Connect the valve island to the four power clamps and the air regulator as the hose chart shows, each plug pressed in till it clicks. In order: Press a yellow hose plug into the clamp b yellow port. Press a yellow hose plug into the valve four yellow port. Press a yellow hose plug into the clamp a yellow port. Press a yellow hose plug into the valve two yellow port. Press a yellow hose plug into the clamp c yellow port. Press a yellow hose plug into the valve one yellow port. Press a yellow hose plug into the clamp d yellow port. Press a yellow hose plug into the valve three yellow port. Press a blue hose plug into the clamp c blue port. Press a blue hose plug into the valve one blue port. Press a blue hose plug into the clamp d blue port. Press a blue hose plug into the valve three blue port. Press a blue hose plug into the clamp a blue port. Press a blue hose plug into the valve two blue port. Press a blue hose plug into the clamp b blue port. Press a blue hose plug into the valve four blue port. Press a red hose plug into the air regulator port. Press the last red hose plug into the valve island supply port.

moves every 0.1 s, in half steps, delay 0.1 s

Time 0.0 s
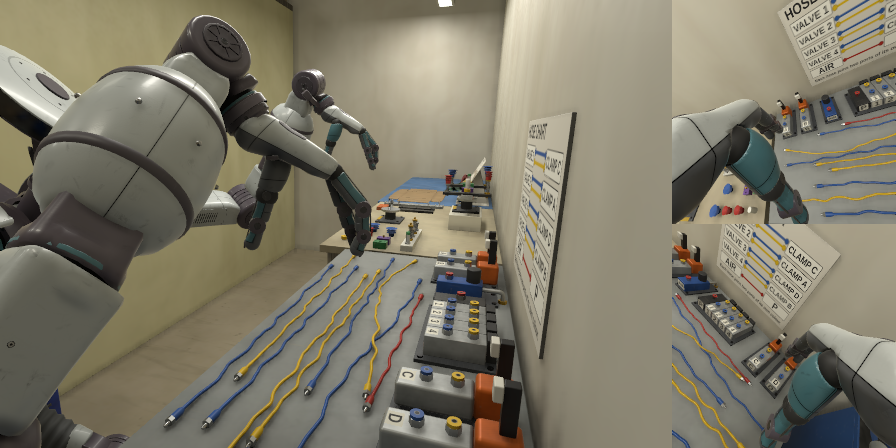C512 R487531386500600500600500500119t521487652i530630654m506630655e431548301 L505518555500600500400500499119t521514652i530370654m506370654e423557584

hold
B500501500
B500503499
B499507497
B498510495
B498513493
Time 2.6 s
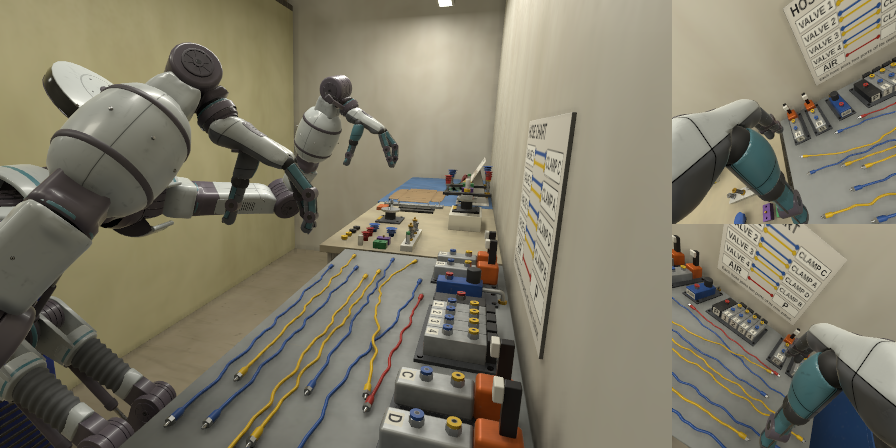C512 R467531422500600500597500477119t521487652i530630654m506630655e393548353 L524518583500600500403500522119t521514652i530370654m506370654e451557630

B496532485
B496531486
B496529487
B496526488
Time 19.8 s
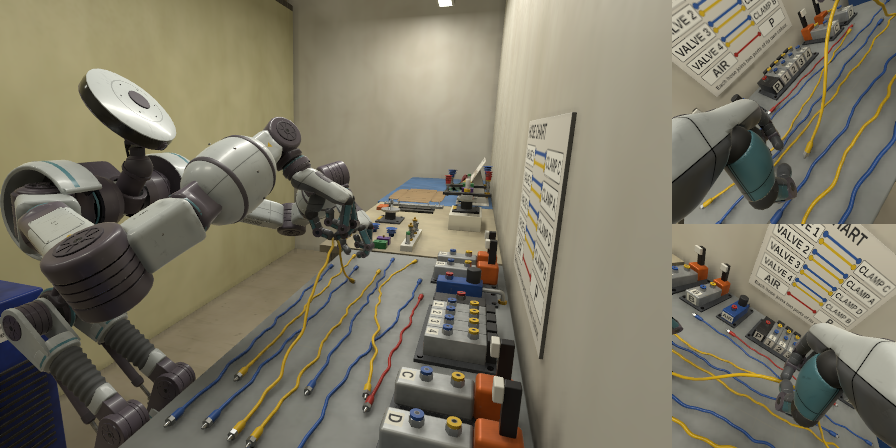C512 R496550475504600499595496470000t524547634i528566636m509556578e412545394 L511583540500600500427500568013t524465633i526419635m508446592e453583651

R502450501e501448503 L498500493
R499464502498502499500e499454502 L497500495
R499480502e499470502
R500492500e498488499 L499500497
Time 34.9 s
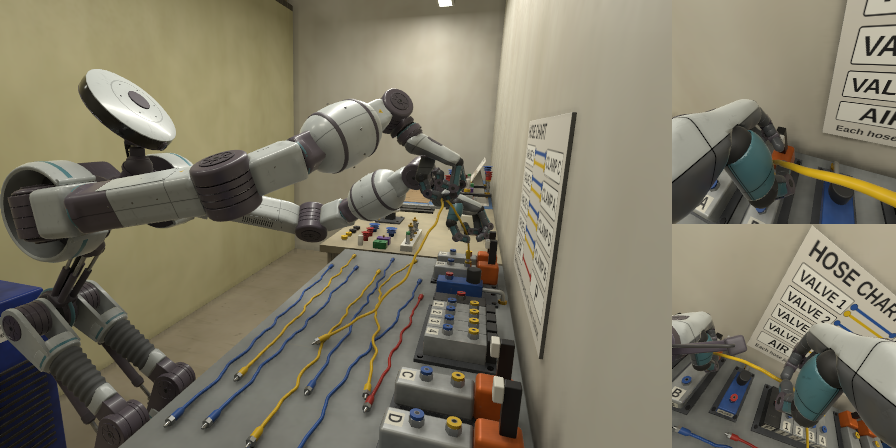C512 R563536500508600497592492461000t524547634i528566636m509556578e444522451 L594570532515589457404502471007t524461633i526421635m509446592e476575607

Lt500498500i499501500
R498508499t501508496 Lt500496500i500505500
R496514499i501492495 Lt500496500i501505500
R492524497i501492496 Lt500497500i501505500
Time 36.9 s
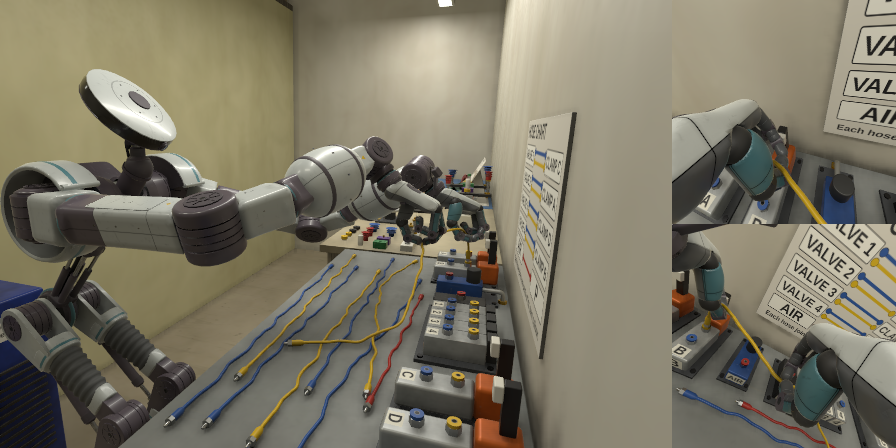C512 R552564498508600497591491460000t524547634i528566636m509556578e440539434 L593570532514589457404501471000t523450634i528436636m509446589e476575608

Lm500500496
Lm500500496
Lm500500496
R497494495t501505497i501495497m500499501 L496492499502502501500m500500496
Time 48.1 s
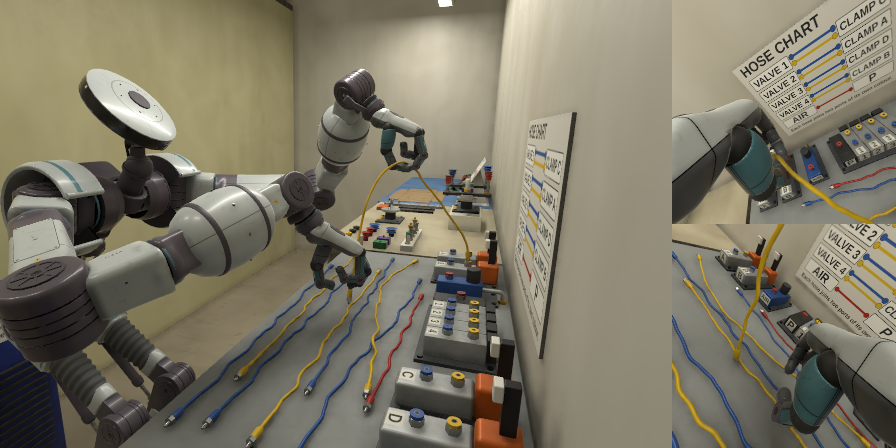C512 R501584470501600502600499509013t524535633i526582635m509554593e399558384 L542519515513599496404514522000t523450634i528436636m509444579e481545603

R507518530511520499500
R509522537513526500500
R509526543515528499500
R508528545517530499500e522526522
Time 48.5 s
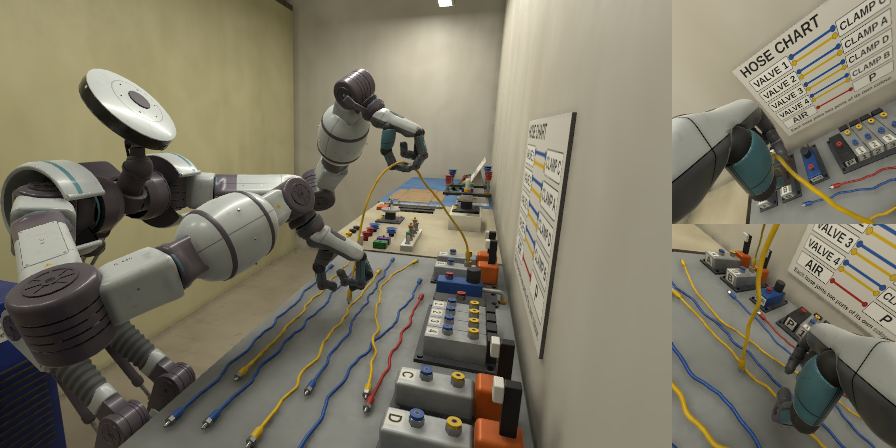C512 R503588478502599512600499491013t524535633i526582635m509554593e403563388 L542519515513599496404514522000t523450634i528436636m509444579e481545603

R508528545517532499500e523526525
R509526543515530499500e525528527
R509528547513522498500e526528530
R512530546509516499500
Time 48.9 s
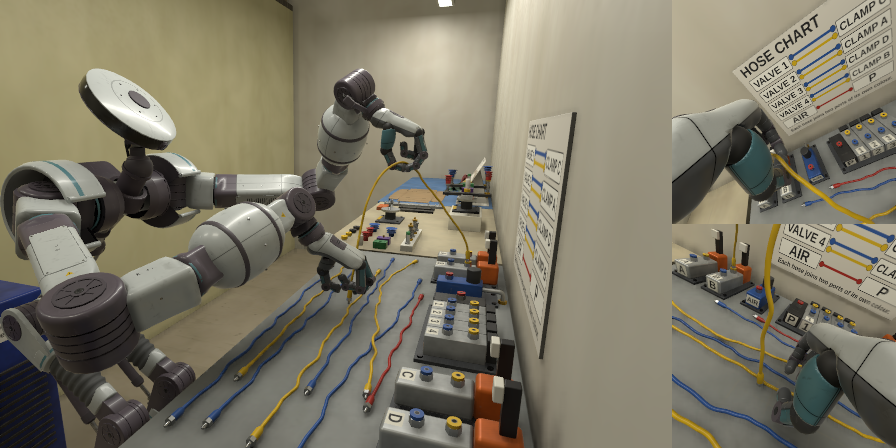C512 R505594488506597523595501470013t524535633i526582635m509554593e408569394 L542519515513599496404514522000t523450634i528436636m509444579e481545603

R513524538504508499500
R508518528
R502508513
hold
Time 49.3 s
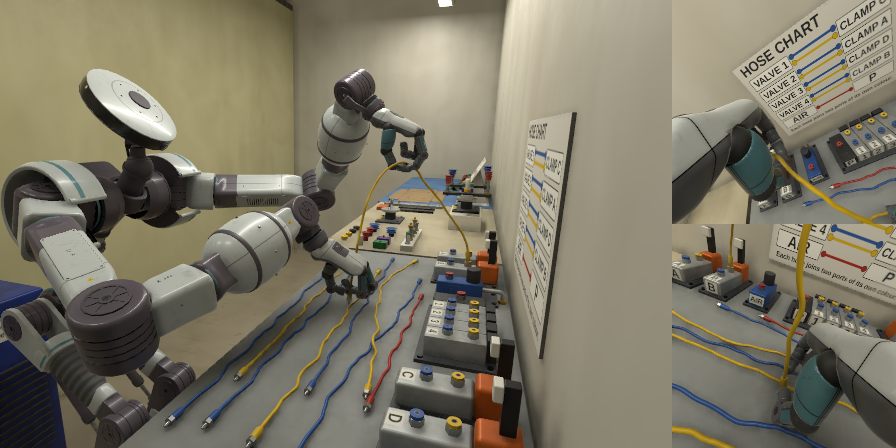C512 R507598495507597525594502467013t524535633i526582635m509554593e412572399 L542519515513599496403514522000t523450634i528436636m509444579e481545603

R500500500
R500500500
hold
hold
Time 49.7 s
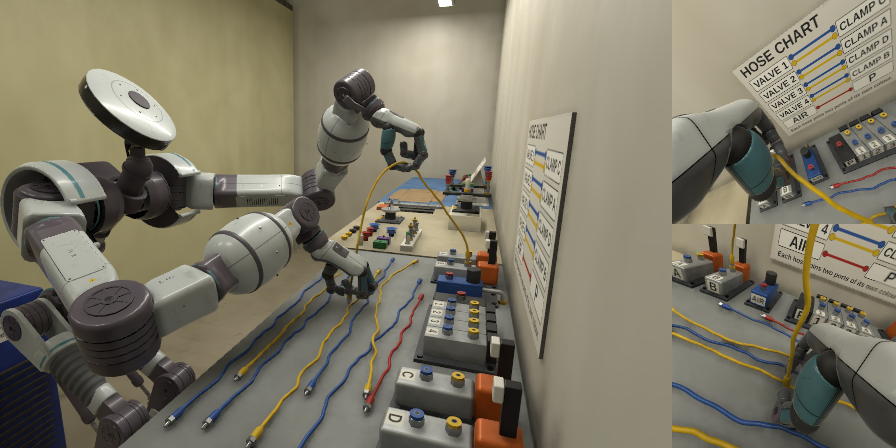C512 R507598495507597525594502467013t524535633i526582635m509554593e412572399 L542519515513599496404514522000t523450634i528436636m509444579e481545603

hold
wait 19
Rt500501500
R502498501t500504500i500496500
Rt500505500
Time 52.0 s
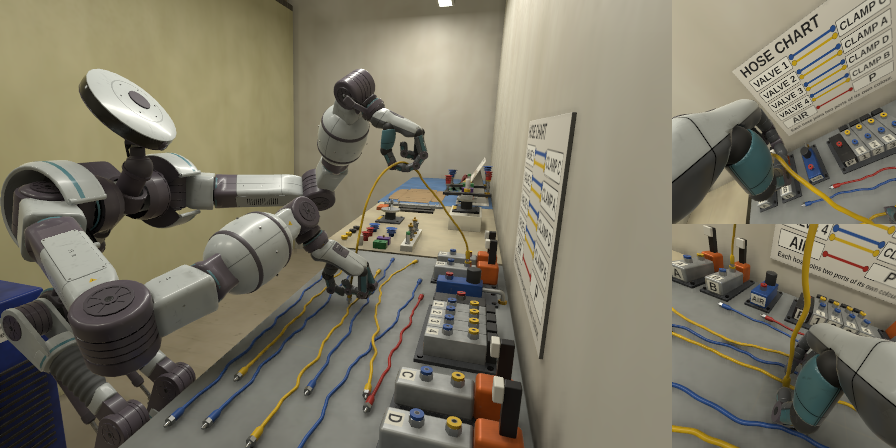C512 R507598495507597525594502467012t524536633i526581635m509554593e412572399 L542519515513599496404514522000t523450634i528436636m509444579e481545603

Ri500495500
Ri500495500
Ri500495500
Rt500501500i501495500
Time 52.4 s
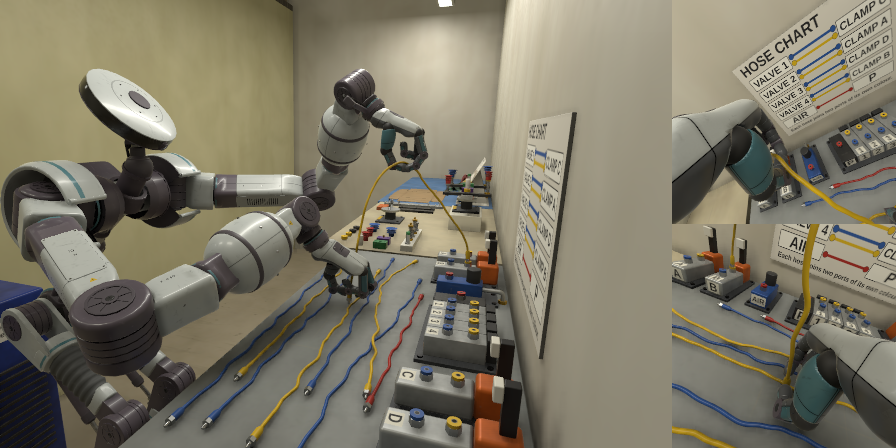C512 R507598495507597525594502467005t524540633i526576635m509554593e412572399 L542519515513599496404514522000t523450634i528436636m509444579e481545603

Rt500503500i501495500
Rt500504500i501495500
Rt500504500i500495500
Rt500501499i500498499m500500499
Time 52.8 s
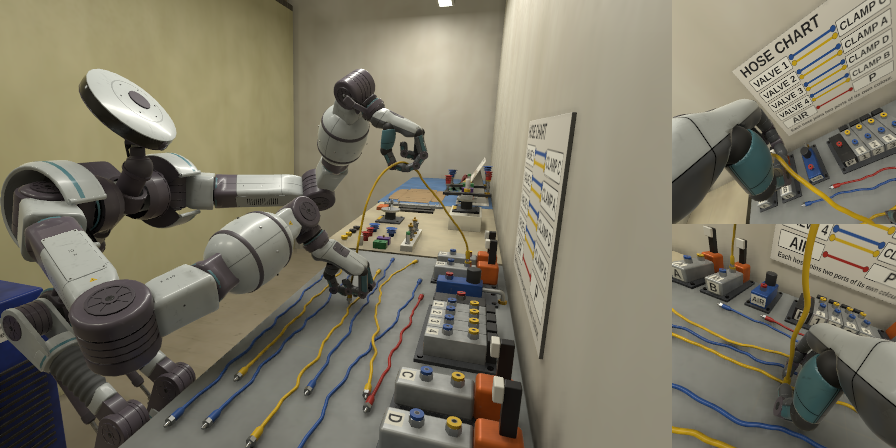C512 R507598495507597525594502467000t524542634i527571636m509554593e412572399 L542519515513599496404514522000t523450634i528436636m509444579e481545603

Rt501505497i501495497m500500497
Rt502510494i502492494m500499496
Ri502491495m500499496
Rt502511495i502490495m500500496
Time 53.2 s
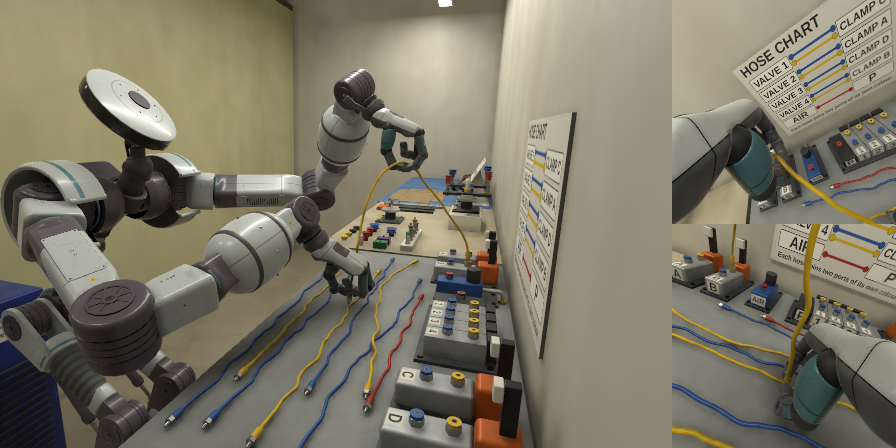C512 R507598495507597525594502467000t524542633i528570635m509554590e412572399 L542519515513599496404514522000t523450634i528436636m509444579e481545603

Rt501511496m500500496
Rm500500496
Rm500500496
hold
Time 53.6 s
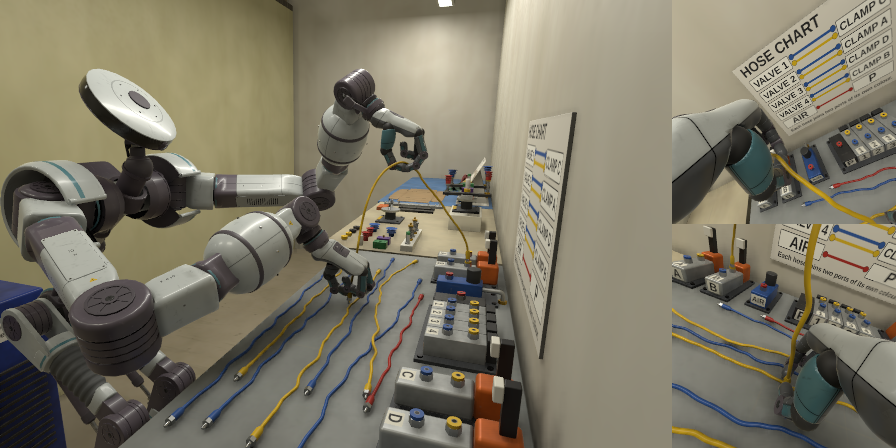C512 R507598495507597525594502467000t524543633i528570635m509553585e412572399 L542519515513599496404514522000t523450634i528436636m509444579e481545603

Rm500500496
hold
hold
Ri501489494m500501498
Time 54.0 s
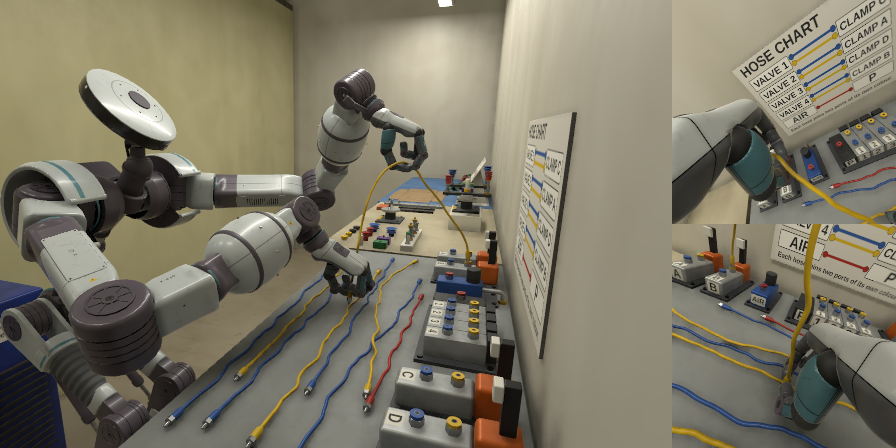C512 R507598495507597525594502467000t524543633i528570635m509554581e412572399 L542519515513599496404514522000t523450634i528436636m509444579e481545603

hold
hold
Rm500501499
hold
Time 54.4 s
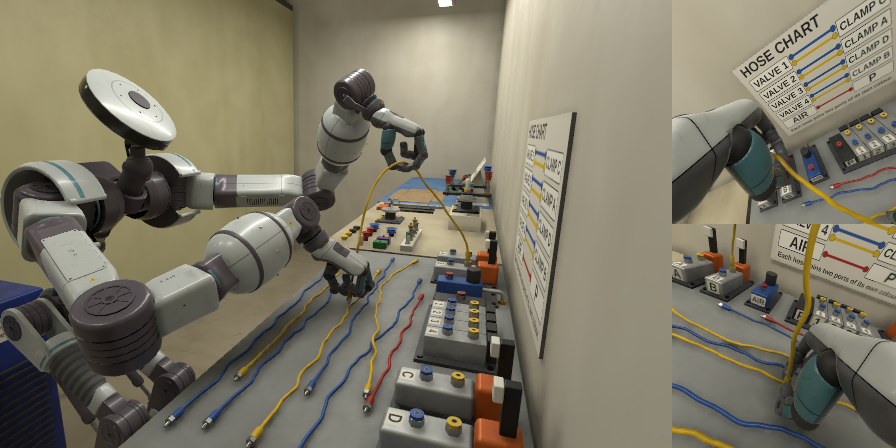C512 R507598495507597525594502467000t523543633i527570635m509555579e412572399 L542519515513599496404514522000t523450634i528436636m509444579e481545603

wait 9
R501486496500502500500 L506498494501502498500
R506468489500506500500 L513498487
R512450483501508498500 L517500480499502497500
R516440478503510499500e506466496 L523500476
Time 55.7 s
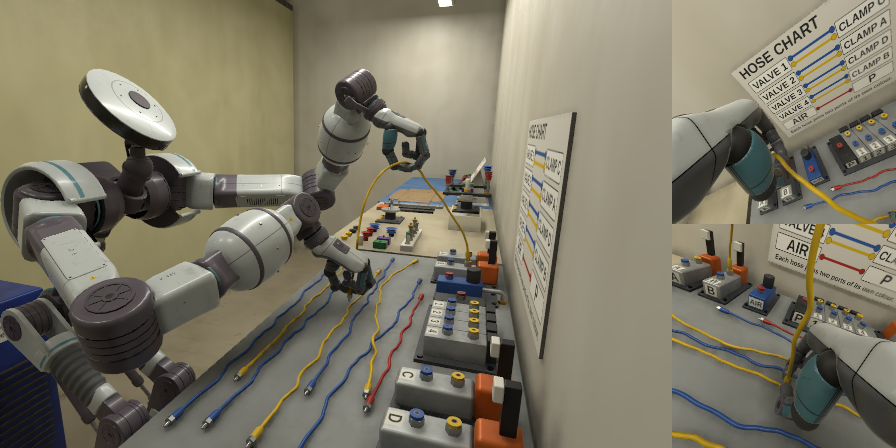C512 R509592493508597525593501463000t523543633i527570635m509555579e413569399 L544519512515599496404515524000t523450634i528436636m509444579e481545601

R522428467503514497500e504460493 L528500474499502497500
R530426455503516497500e504462495 L531500470499502496500
R542444438504522495500e500474494 L537502464499502496500
R551466422504528493500e493484489 L542502462497502495500
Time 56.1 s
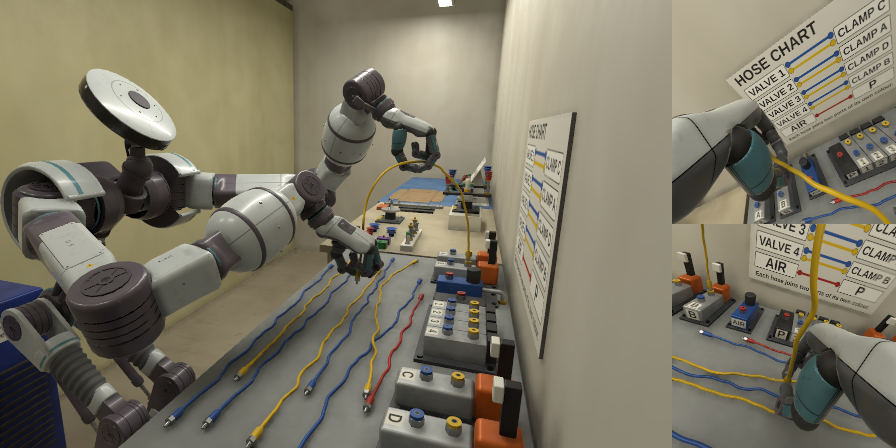C512 R515577483514596526588500452000t523543633i527570635m509555579e414561398 L552519506516599495405517525000t523450634i528436636m509444579e482543595

R558484416504528493500e492494491 L546502456497504495500
R558490414504528493500e494498494 L547500455498504493500
R558496414504530493500e497500497 L547500455498504493500
R558496414504530493500e500498500 L546500456498504493500
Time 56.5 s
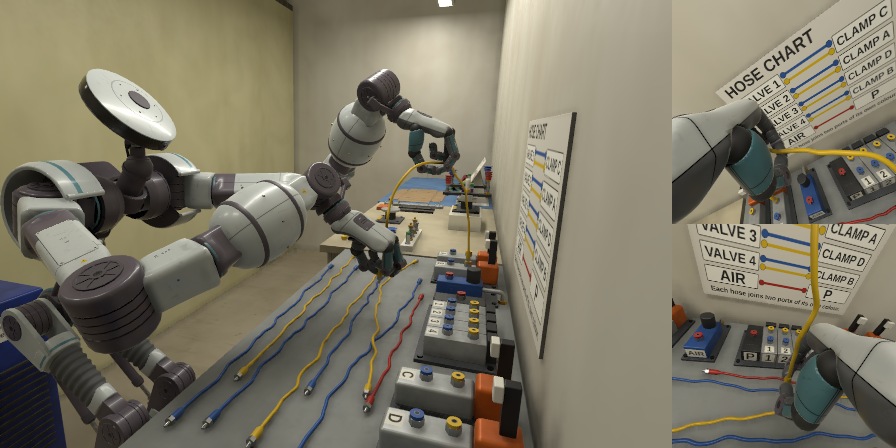C512 R527575467523594526577499436000t523543633i527570635m509555579e412560396 L561519497519598494406520527000t523450634i528436636m509444579e482541586

R558494416504530493500e503498503 L544502458498502493500
R558494416504530493500t503510496e503498503 L541502461498502493500
R557496418504528493500e508498507 L536500468497502495500
R553496423503526492500e509498510 L530500472497502495500
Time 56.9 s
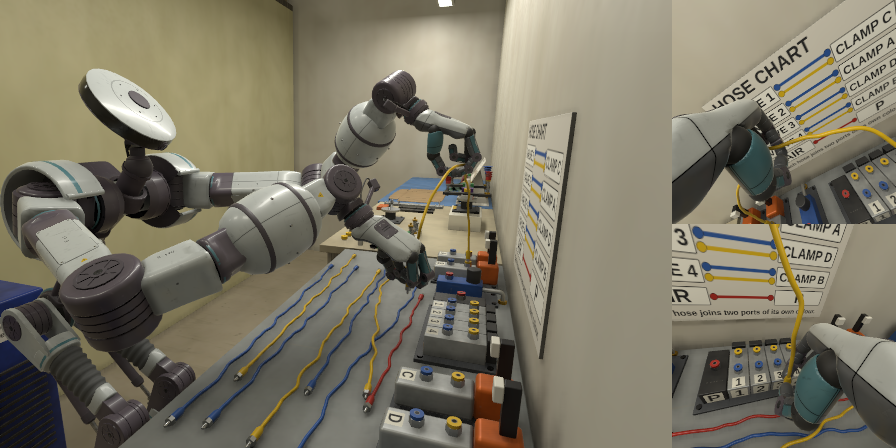C512 R541573446533591524559500420000t524543633i527570635m509555579e414560397 L571519488522597493407523529000t523450634i528436636m509444579e482538578

R544498437503524492500e509496510 L525500477497502495500
R536498449502520494500 L522500480497502495500
R527498463501514496500 L518500485
R520498473499510496500 L512500489
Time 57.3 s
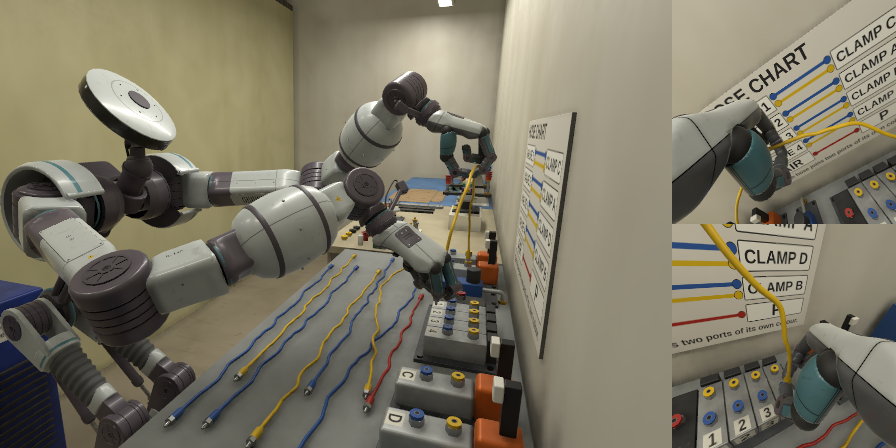C512 R549573435538590521548500412000t524543633i527570635m509555579e416559400 L575519483524597492408525530000t523450634i528436636m509444579e482537573

R509500486
L501500498
R499498502
hold
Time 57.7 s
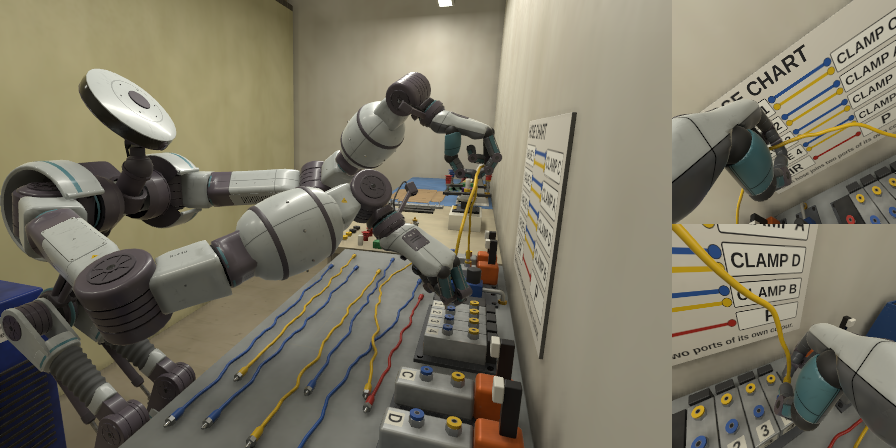C512 R551573432541589520545499411000t524543633i527570635m509555579e416559400 L577519482524597491408526530000t523450634i528436636m509444579e482537572

hold
hold
hold
R500500500 L502500501
hold
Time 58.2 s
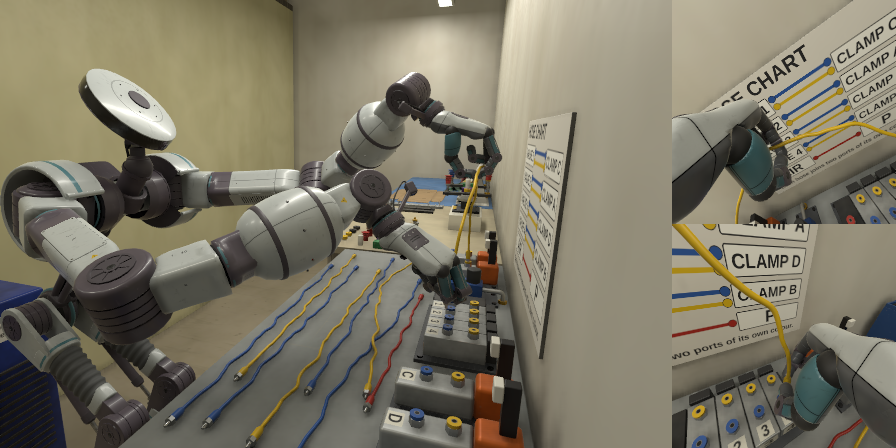C512 R551573432541589519545499411000t524543633i527570635m509555579e416559400 L577519482525597491408526530000t523450634i528436636m509444579e482537572

hold
hold
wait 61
R514504496 L509506497
R530510491502502501500 L522512492
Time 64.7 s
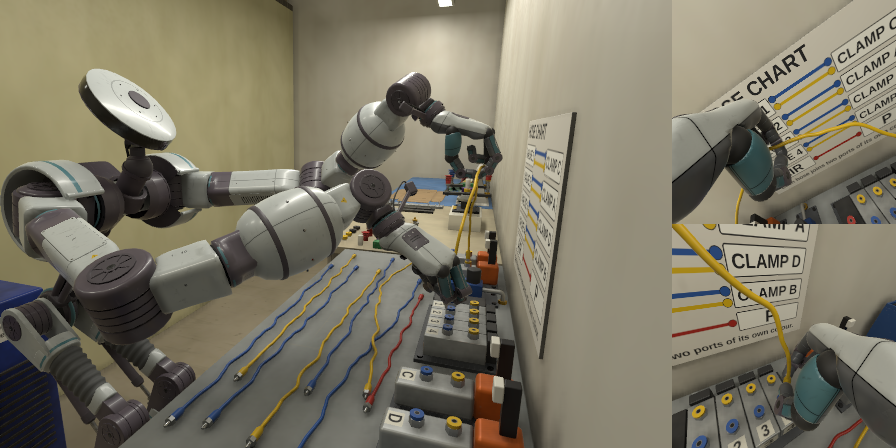C512 R551573432541589519545499411000t524543633i527570635m509555579e417559400 L577519482525597491408526530000t523450634i528436636m509444579e482537572

R544514489501502503500 L531516489
R546516488 L535516491
R540516488e520492522 L530514493
R528516491500500500500 L523510493
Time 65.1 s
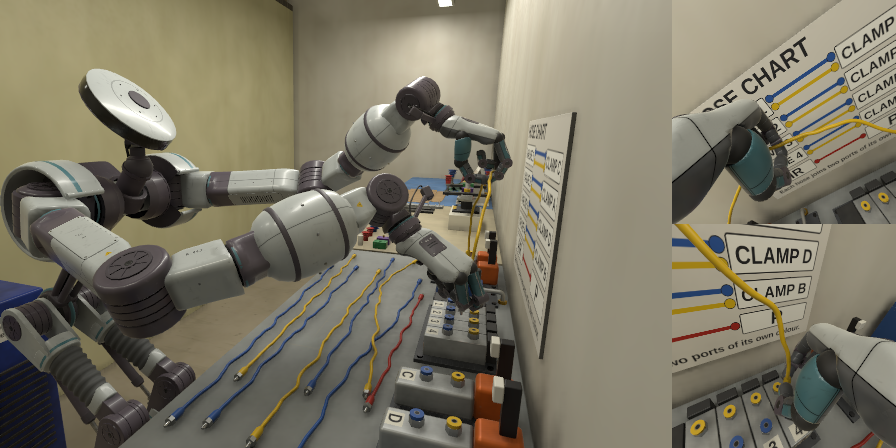C512 R561576430539590520545500411000t524543633i527570635m509555579e422558406 L584523480524597492408525530000t523450634i528436636m509444579e481535567

R516516495 L518506496
R507518498 L514504496
R501516498 L509504497
R500512500 L508502496
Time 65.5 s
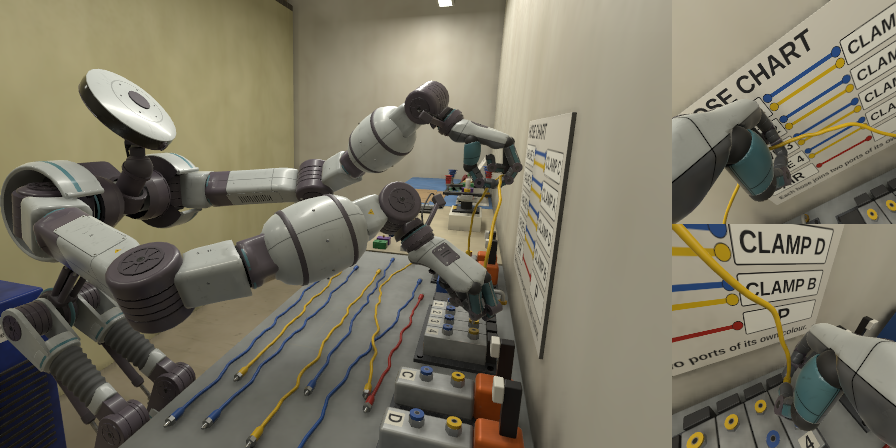C512 R564580429539590520545500411000t524543633i527570635m509555579e423559408 L587524479524597491408526530000t523450634i528436636m509444579e481535564

R500508500 L507502498
R500508500 L505502497
R500506500 L504502499
R500504500 L504502499
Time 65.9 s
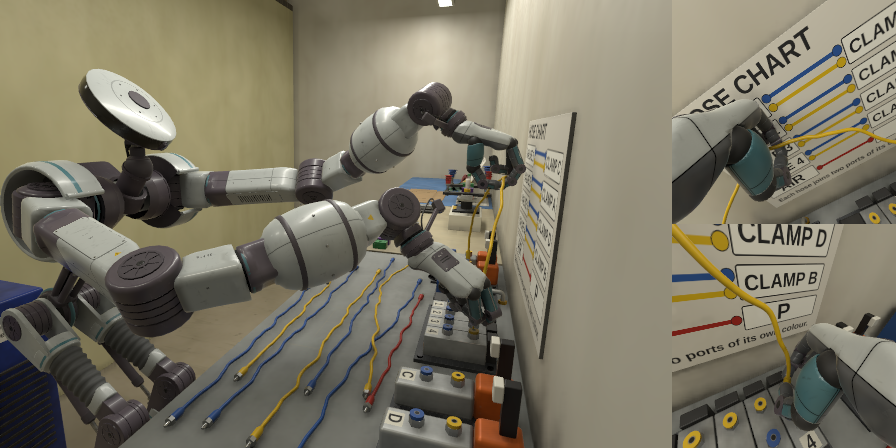C512 R564582429539590520545500411000t524543633i527570635m509555579e423560408 L589525479524597491408526530000t523450634i528436636m509444579e481534563

R500504500
hold
hold
hold
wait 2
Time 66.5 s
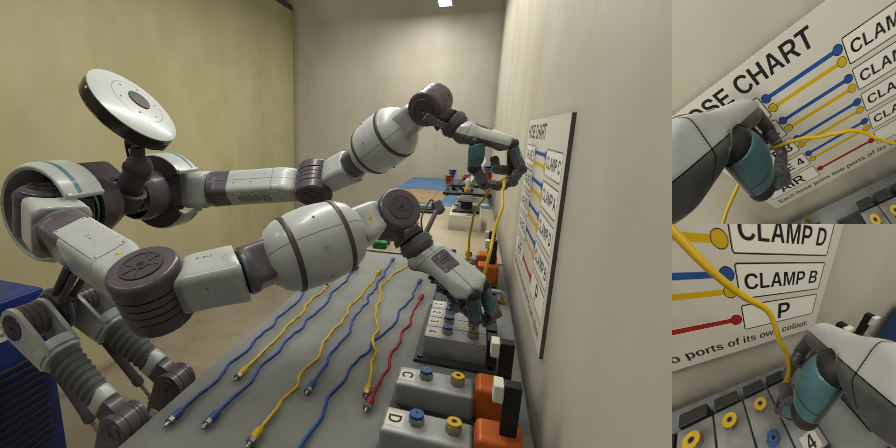C512 R564582428539590520545500411000t524543633i527570635m509555579e423560408 L589525479525597491408526530000t523450634i528436636m509444579e480534563

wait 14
Rt503510496i502489493
R500504500t504512495i503487492
R500506500t504513495i503486492
R500510500i503486491
R500514500
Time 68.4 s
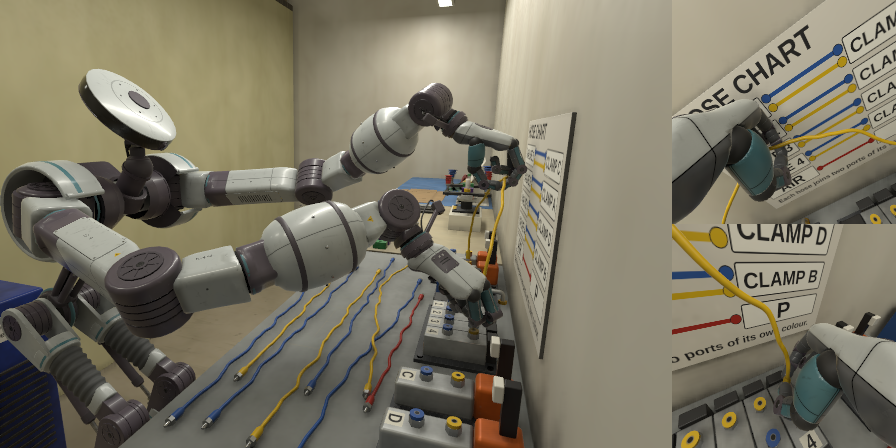C512 R564582428539590520545500411000t526543633i529570635m509555579e423560408 L589525479525597491408526530000t523450634i528436636m509444579e481534563

R499518502i501485491
R499522502
R501524503
R502526501
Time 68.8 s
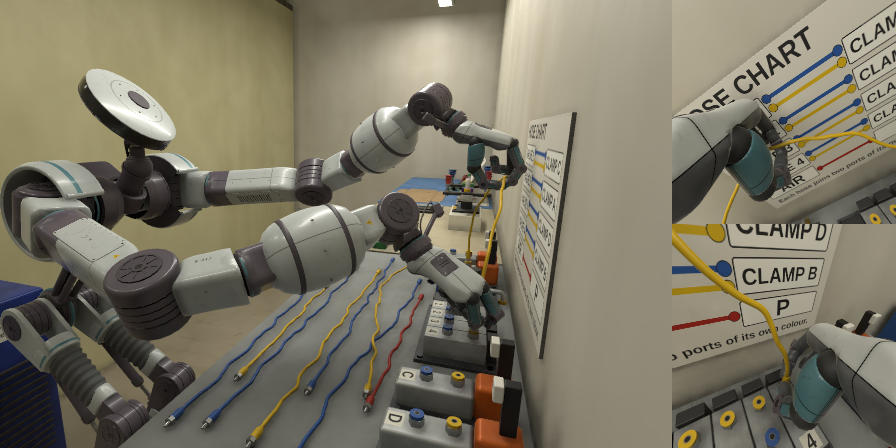C512 R563584428540590520545500411000t526543633i532569635m509555579e423562408 L589525479525597491408526530000t523450634i528436636m509444579e480534563

R502526501
hold
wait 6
R502510501
R502504501
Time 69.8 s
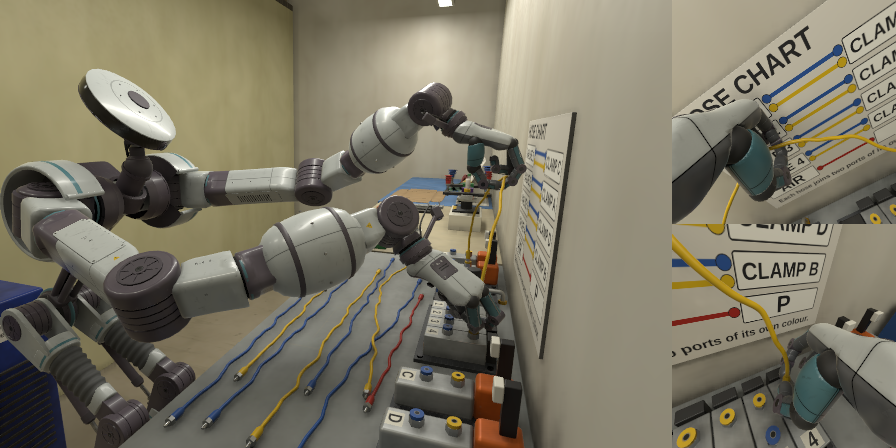C512 R563585428539590520545500411000t526544632i533569635m509555579e423562408 L589525479525597491408526530000t523450634i528436636m509444579e480534563

R502500501
R500496500
R500496500t504512495i498485490
hold
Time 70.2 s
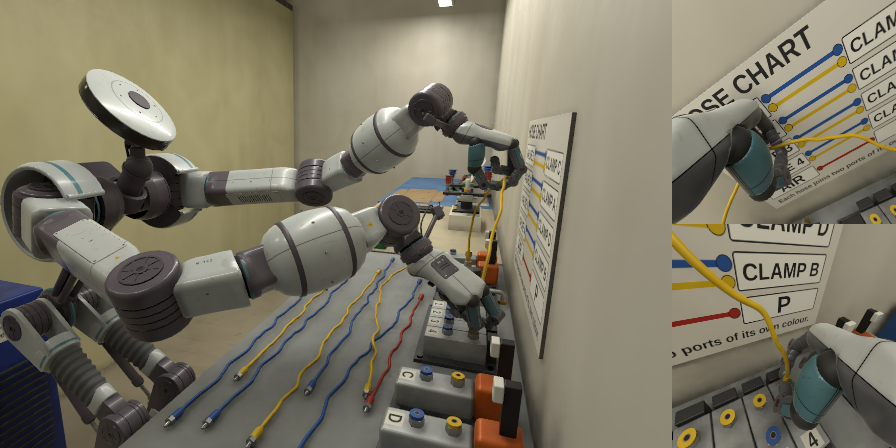C512 R564584428539590520545500411000t525544633i532569635m509555579e423562408 L589525479524597491408526530000t523450634i528436636m509444579e480534563

hold
Rt504513495i500486491
hold
hold
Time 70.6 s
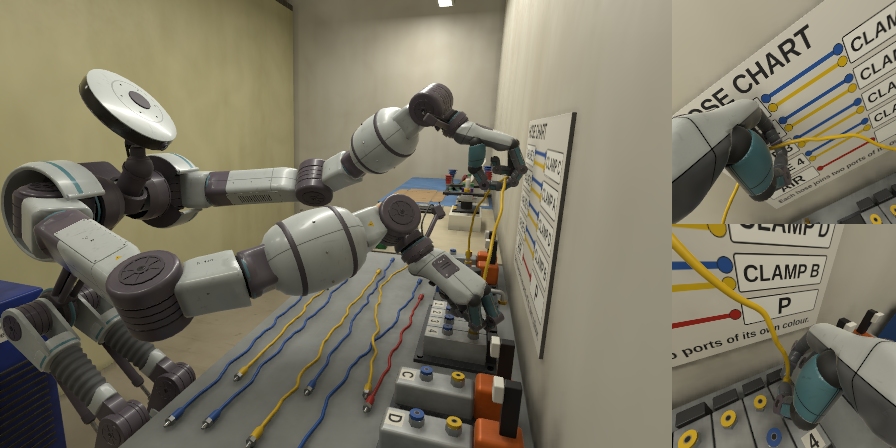C512 R564584428539590520545500411000t527543633i533569635m509555579e423562408 L589525479524597491408526530000t523450634i528436636m509444579e480534563

Ri498485490
hold
hold
Rt504513494i500486491
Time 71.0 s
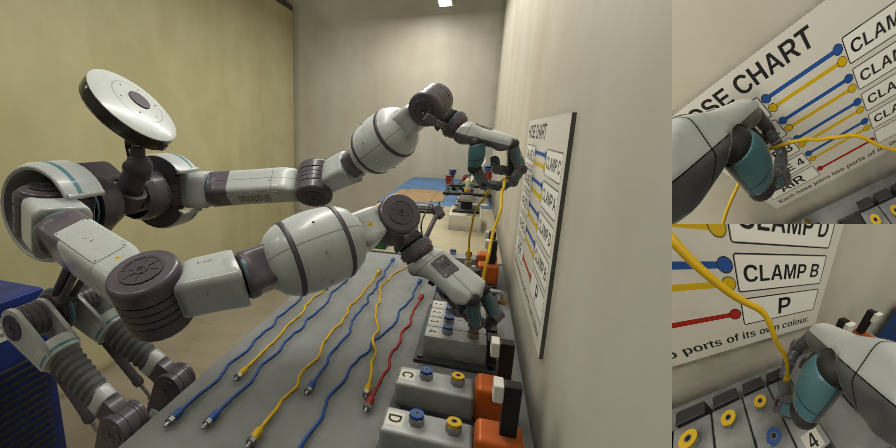C512 R564584428539590520545500411000t526543634i529569635m509555579e423562408 L590525479524597491408526530000t523450634i528436636m509444579e481534563

hold
hold
Rt503512495
Rt503513494i496486490
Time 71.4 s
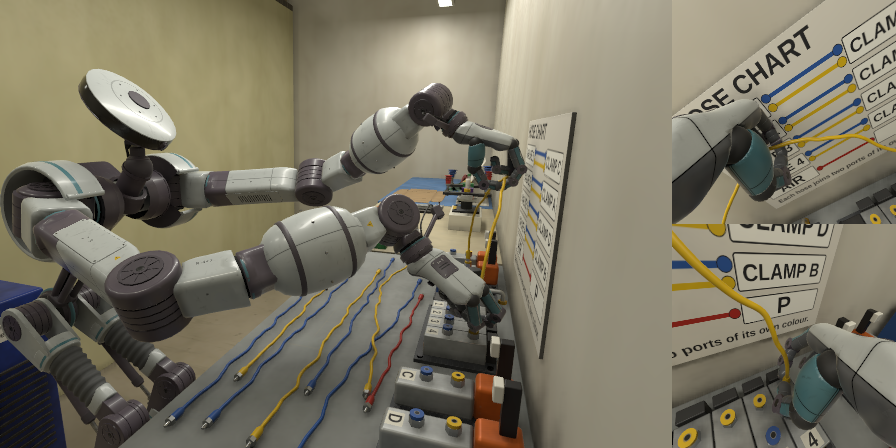C512 R563584429539590520545500411000t527543633i535567634m509555579e423562408 L589525479525597491408526530000t523450634i528436636m509444579e480534563

Rt504514494
Ri497487491
Ri500487492
hold
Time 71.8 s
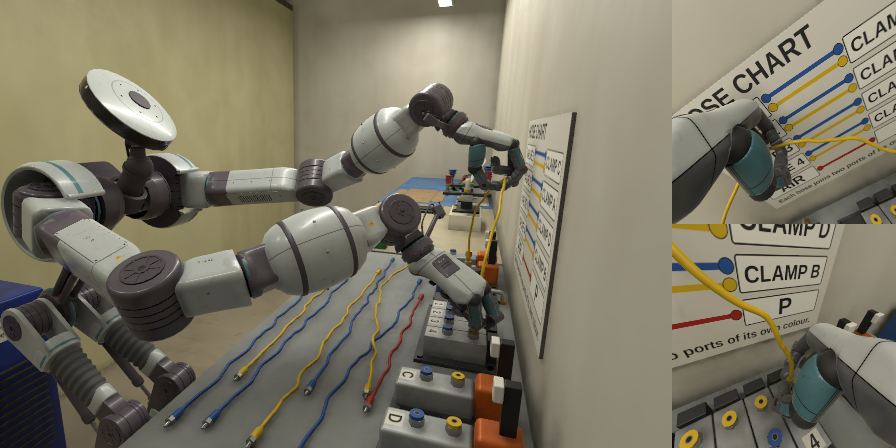C512 R564584429539590520545500411000t530548632i529563632m509555579e423562408 L590525479524597491408526530000t523450634i528436636m509444579e481534563

Rt499510496i502492496
Rt496510494i502491496
Rt495510494
Rt495511494i497490495
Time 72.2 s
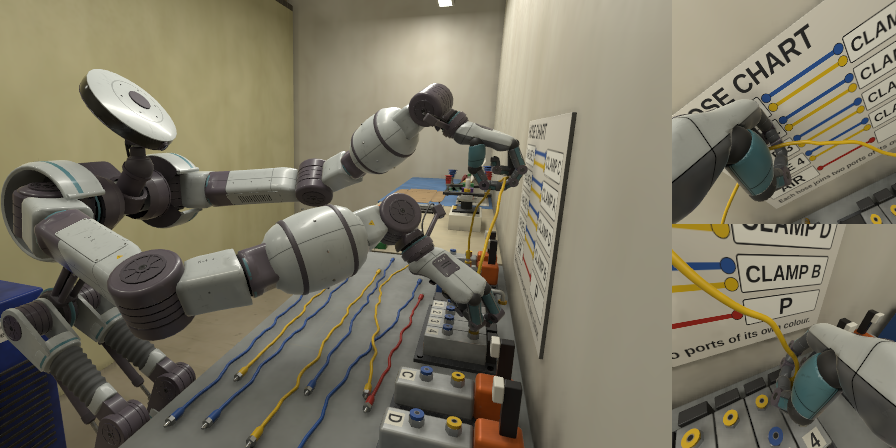C512 R564584429539590520545500411000t530550632i534562633m509555579e423562408 L589525479524597491408526530000t523450634i528436636m509444579e480534563

Rt496511494i496491495
hold
Rt498512493i499489494
Rt498513493
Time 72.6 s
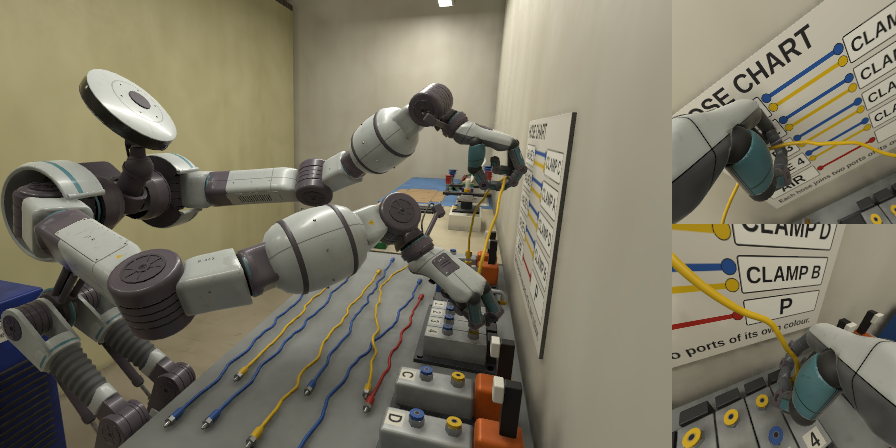C512 R564584429539590520545500411000t529549632i532563634m509555579e423561408 L589525479524597491408526530000t523450634i528436636m509444579e480534563

Rt498513493i500489494
Ri502488493
hold
hold
hold
